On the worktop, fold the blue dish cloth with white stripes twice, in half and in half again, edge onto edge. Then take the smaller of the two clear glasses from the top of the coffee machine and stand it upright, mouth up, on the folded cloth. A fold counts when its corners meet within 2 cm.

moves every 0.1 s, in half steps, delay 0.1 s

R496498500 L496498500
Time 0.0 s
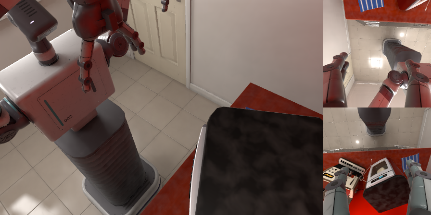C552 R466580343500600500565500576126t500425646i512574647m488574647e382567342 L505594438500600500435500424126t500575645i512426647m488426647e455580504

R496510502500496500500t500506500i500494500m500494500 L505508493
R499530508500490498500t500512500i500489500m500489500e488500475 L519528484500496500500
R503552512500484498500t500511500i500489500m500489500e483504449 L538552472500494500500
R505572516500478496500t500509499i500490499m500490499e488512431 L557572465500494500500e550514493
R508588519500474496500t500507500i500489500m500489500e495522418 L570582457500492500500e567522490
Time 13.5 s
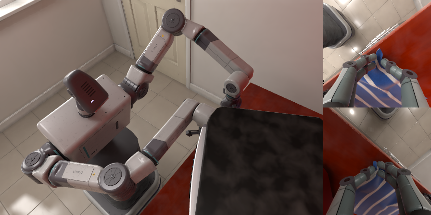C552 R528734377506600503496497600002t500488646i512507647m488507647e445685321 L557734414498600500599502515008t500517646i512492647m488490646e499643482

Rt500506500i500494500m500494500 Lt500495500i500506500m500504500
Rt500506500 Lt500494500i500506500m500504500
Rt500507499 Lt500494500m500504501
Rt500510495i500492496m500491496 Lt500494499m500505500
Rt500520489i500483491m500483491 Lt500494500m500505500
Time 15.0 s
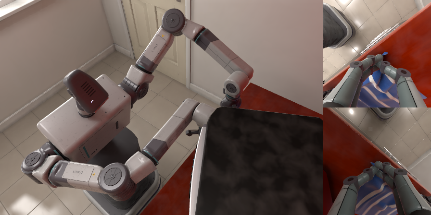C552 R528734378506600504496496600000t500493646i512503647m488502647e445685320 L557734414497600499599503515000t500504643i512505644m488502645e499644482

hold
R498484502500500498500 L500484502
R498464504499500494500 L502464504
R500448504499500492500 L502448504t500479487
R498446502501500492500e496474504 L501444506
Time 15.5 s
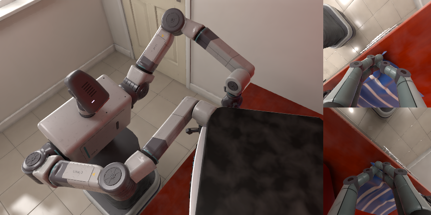C552 R528730379509600504496497600000t500493646i512503647m488502647e445683320 L558730415497600500599503515000t500504643i512505644m488503645e498643482

R500448502501500492500 L503446506
R500456502499500492500 L503456506
R500474500500500496500 L500474502
R498490500 L498488502
L498496500
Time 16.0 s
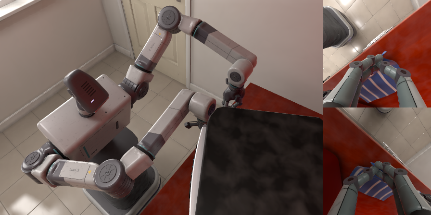C552 R529720379514599504496497600000t500493646i512503647m488502647e444678321 L558720416497600500599503515000t500504643i512505644m488503645e495641483

hold
hold
hold
hold
R494498499
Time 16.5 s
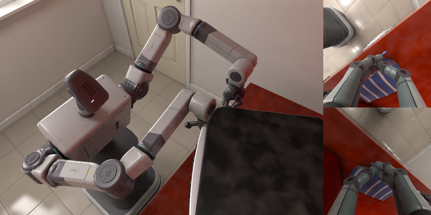C552 R529720379514599504496497600000t500493646i512503647m488502647e444678321 L559720416497600500599503515000t500504643i512505644m488503645e495641483

hold
hold
hold
R497466506501500494500 L503468506e511514507
R499434512503500486500 L507438509e507514509
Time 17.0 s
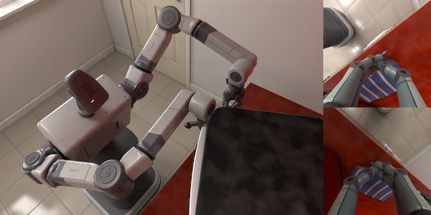C552 R529720379514599504496497600000t500493646i512503647m488502647e443678320 L559720416497600500599503515000t500503643i512505644m488503645e495641483

R497408516502500480500 L509410513e498498500
R497400516504500480500 L509398515
R501396516504500478500 L511392513e501490488
R503402514504500478500 L513398513e511500487
R503428512503500484500 L517398512e510494477
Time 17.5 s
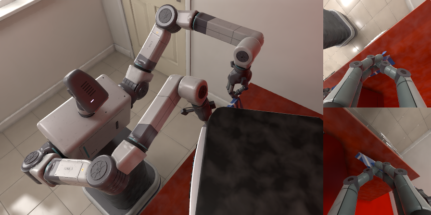C552 R530695384532594507495495600000t500493646i512503647m488502647e441669320 L562695419497600499599503515000t500503643i512505644m488503645e493640484

R500468504 L513404511
L505436506
L498476502
hold
hold
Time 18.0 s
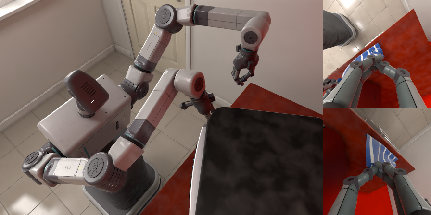C552 R531689385537593508494494600000t500493646i512503647m488502647e439666321 L565680421497600500599503515000t500501643i512506644m488504644e493638480

Lt500503501i500494502m500495501
L496496498i500493502
Lt500497499i500498500m500499499
Lt500486492i500508495m500510494
Lt500484491i500511494m500512493
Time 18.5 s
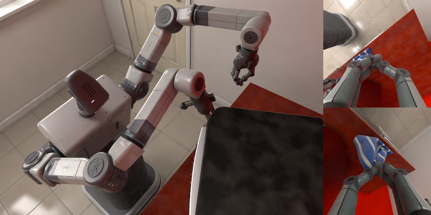C552 R531689385537593508494494600000t500493646i512503647m488502647e439666321 L565680421497600500599503515000t500502643i512502644m488501645e493638480

Lt500486492i500509495m500511494
Lt500488493m500510495
Lt500489493i500507496m500509495
hold
hold
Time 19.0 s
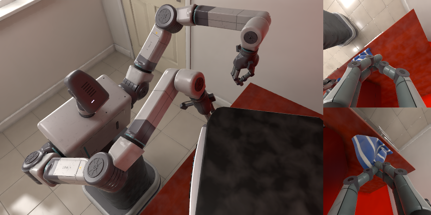C552 R531689385537593508494494600000t500493646i512503647m488502647e439666321 L565680421497600500599503515000t500500642i512503643m488502644e493638480

Lt500488493i500508496
Lm500510495
Lm500509495
Lt500489493i500507496
hold
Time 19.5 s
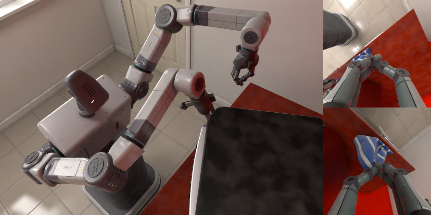C552 R531689385537593508494494600000t500493646i512502647m488502647e439666321 L565680421497600500599503515000t500500642i512503643m488502644e493638480

Lt500488493i500508496
Lm500510495
hold
Lm500509495
Lt500489494i500507497m500508496
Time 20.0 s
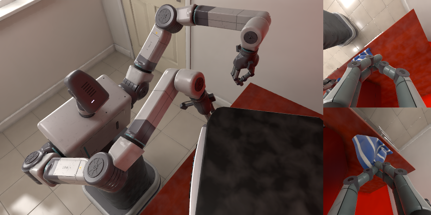C552 R531689385537593508494494600000t500493646i512502647m488502647e439666321 L565680421497600500599503515000t500501643i512503643m488502644e493638480

Lt500490494
Lt500491494i500506497m500507496
Lt500492496i500504498m500506497
Lt500491495i500505497m500507496
Lt500490494i500506497
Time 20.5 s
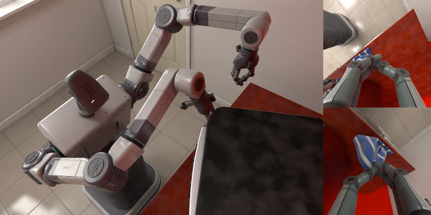C552 R531689385537593508494494600000t500493646i512502647m488502647e439666321 L565680421497600500599503515000t500501643i512503644m488501644e493638480

Lt500491495i500505497
Lt500490494i500506497
Lm500508496
Lt500489494
hold
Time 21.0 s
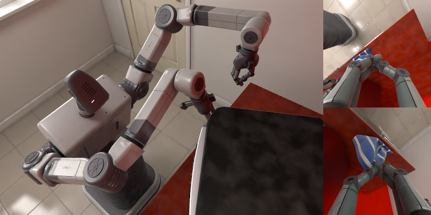C552 R531689385537593508494494600000t500493646i512502647m488502647e439666321 L565680421497600500599503515000t500501643i512503644m488502644e493638480

Lt500490494
Lt500491495i500505497m500507496
hold
hold
Lt500490494i500507497m500508496
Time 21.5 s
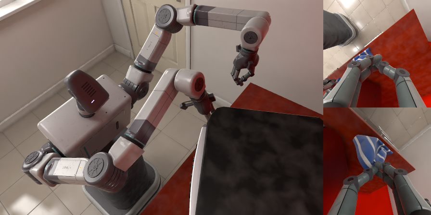C552 R531689385537593508494494600000t500493646i512502647m488502647e439666321 L565680421497600500599503515000t500501643i512503643m488501644e493638480

Lt500489493i500507496m500508495
Lt500489494
hold
Lt500487492i500508495m500510494
Li500508496m500510495
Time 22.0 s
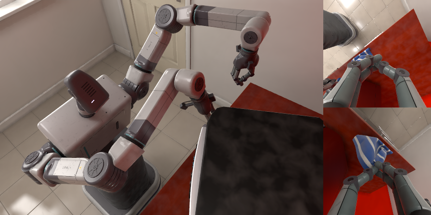C552 R531689385537593508494494600000t500493646i512502647m488502647e439666321 L565680421497600500599503515000t500500643i512503643m488501644e493638480

Li500509496
Lt500486491i500509495m500511494
Lt500489493i500508496m500509495
Li500507496
Li500508496
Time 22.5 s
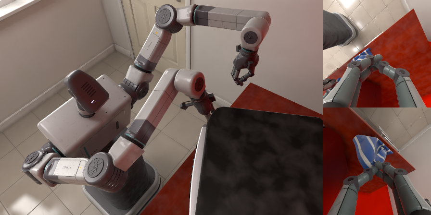C552 R531689385537593508494494600000t500493646i512502647m488502647e439666321 L565680421497600500599503515000t500500642i512503643m488502644e493638480

Lt500488493
hold
hold
Lt500489493i500507496
hold
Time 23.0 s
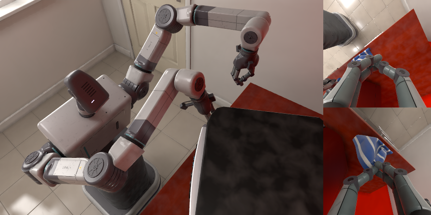C552 R531689385537593508494494600000t500493646i512502647m488502647e439666321 L565680421497600500599503515000t500500642i512503643m488502644e493638480

Lt500488493i500508496
Lm500510495
hold
Lm500509495
Lt500489494i500507497m500508496
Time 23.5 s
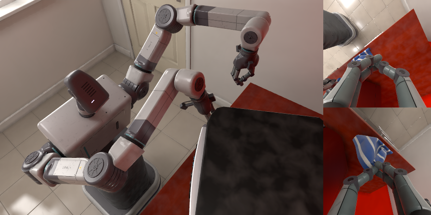C552 R531689385537593508494494600000t500493646i512502647m488502647e439666321 L565680421497600500599503515000t500500643i512503643m488502644e493638480

hold
Lt500491494i500506497m500507496
Lt500493496i500504498m500505497
hold
Lt500490494i500506497m500508496
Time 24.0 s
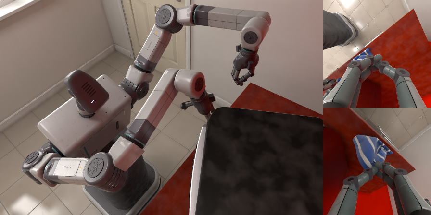C552 R531689385537593508494494600000t500493646i512502647m488502647e439666321 L565680421497600500599503515000t500501643i512503644m488501644e493638480

hold
hold
hold
Lm500507496
hold
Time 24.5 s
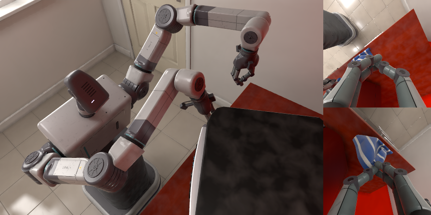C552 R531689385537593508494494600000t500493646i512502647m488502647e439666321 L565680421497600500599503515000t500501643i512503644m488502644e493638480

hold
hold
Lm500508496
Li500506496
hold
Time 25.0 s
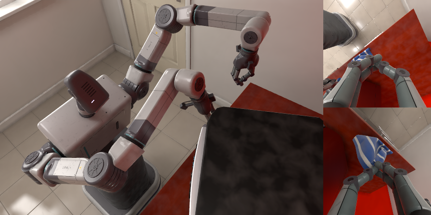C552 R531689385537593508494494600000t500493646i512502647m488502647e439666321 L565680421497600500599503515000t500501643i512503644m488502644e493638480

Lt500489494
Lt500487492i500508495m500510494
hold
Li500509496
Lt500486491i500510495m500511494
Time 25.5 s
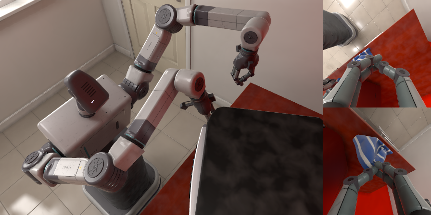C552 R531689385537593508494494600000t500493646i512502647m488502647e439666321 L565680421497600500599503515000t500500642i512503643m488502644e493638480

hold
Lt500487493i500508496m500510495
Lt500487492
Lt500488493m500509495
Lt500491494i500506497m500507496
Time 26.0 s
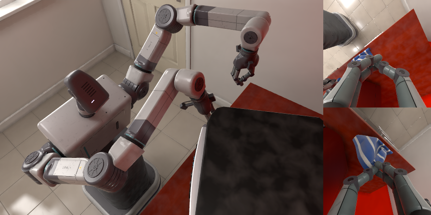C552 R531689385537593508494494600000t500493646i512502647m488502647e439666321 L565680421497600500599503515000t500500643i512503643m488502644e493638480

hold
Lt500490494m500508496
Lt500487492i500508495m500510494
hold
Li500509495
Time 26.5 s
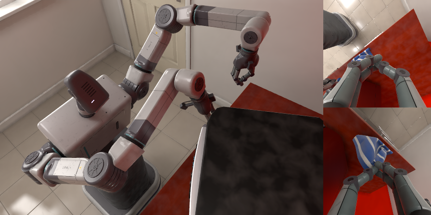C552 R531689385537593508494494600000t500493646i512502647m488502647e439666321 L565680421497600500599503515000t500501642i512503643m488502644e493638480

Lt500485491i500510495m500511494
hold
hold
Lt500487492i500508495m500510494
Lm500509495
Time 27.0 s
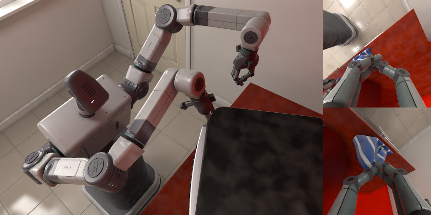C552 R531689385537593508494494600000t500493646i512502647m488502647e439666321 L565680421497600500599503515000t500500642i512503643m488502644e493638480

Li500509495m500510494
Lt500485491i500510495m500511494
hold
Lt500486491
Lt500488493i500508496m500509495
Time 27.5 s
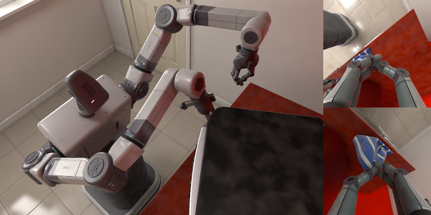C552 R531689385537593508494494600000t500493646i512502647m488502647e439666321 L565680421497600500599503515000t500500642i512503643m488502644e493638480

hold
hold
Lt500489493i500507496m500508495
hold
Lt500488493i500508496m500509495
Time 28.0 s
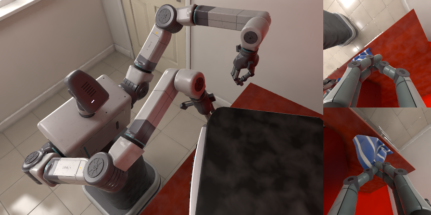C552 R531689385537593508494494600000t500493646i512502647m488502647e439666321 L565680421497600500599503515000t500500642i512503643m488502644e493638480

Lt500486491i500509495m500511494
hold
Lt500487492m500510495
Lt500486492
Lt500487492m500510494
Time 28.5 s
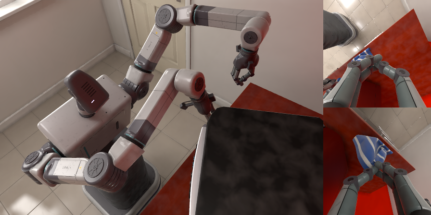C552 R531689385537593508494494600000t500493646i512502647m488502647e439666321 L565680421497600500599503515000t500500642i512503643m488502644e493638480

Lt500488493i500508496m500510495
Lt500489493m500509495
hold
hold
Lt500488493
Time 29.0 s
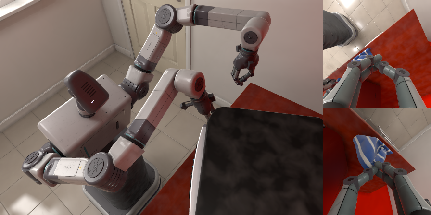C552 R531689385537593508494494600000t500493646i512502647m488502647e439666321 L565680421497600500599503515000t500500642i512503643m488502644e493638480

hold
hold
hold
hold
hold
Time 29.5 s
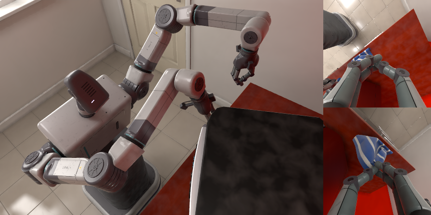C552 R531689385537593508494494600000t500493646i512502647m488502647e439666321 L565680421497600500599503515000t500500642i512503643m488502644e493638480

hold
hold
hold
hold
hold
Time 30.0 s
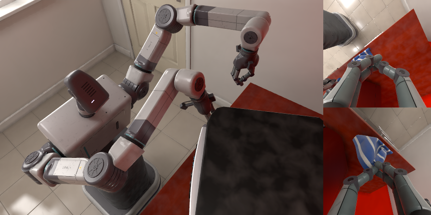C552 R531689385537593508494494600000t500493646i512502647m488502647e439666321 L565680421497600500599503515000t500500642i512503643m488502644e493638480

hold
hold
hold
hold
hold
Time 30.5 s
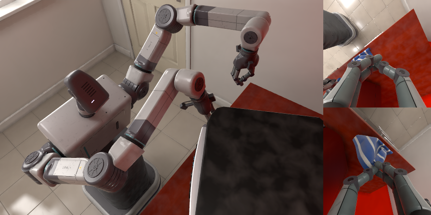C552 R531689385537593508494494600000t500493646i512502647m488502647e439666321 L565680421497600500599503515000t500500642i512503643m488502644e493638480

hold
hold
hold
hold
hold
